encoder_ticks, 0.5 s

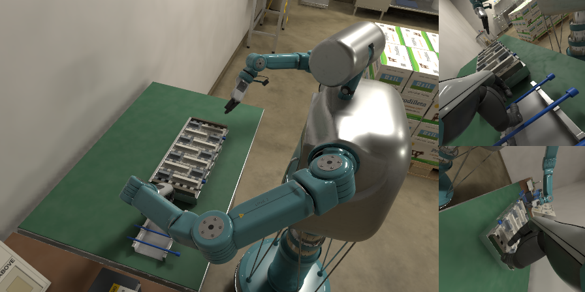R joints 37 72 -35 119 94 -54 -66, 442 -268 124, 42 0 -91, 0 100 0, 11, tips 16 29 124, 15 65 126, 6 44 74. L joints 73 44 -79 70 114 -71 -71, 496 230 28, -14 0 -99, 0 100 1, 8, tips 17 -31 106, 18 -63 108, 6 -43 74. Torso joints 315. Base. Camera 208 812 911, 17 -72 -67, -95 -30 8
2470,2871,1649,3402,3121,1428,1295,11,16,29,124,15,65,126,6,44,74,2877,2546,1145,2847,3345,1238,1238,8,17,-31,106,18,-63,108,6,-43,74,315,0,0,2048

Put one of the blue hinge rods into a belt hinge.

2471,2871,1649,3402,3121,1428,1295,11,15,28,124,15,65,125,6,44,73,2872,2543,1146,2841,3343,1241,1232,1,17,-36,106,18,-58,108,7,-43,74,315,0,0,2048
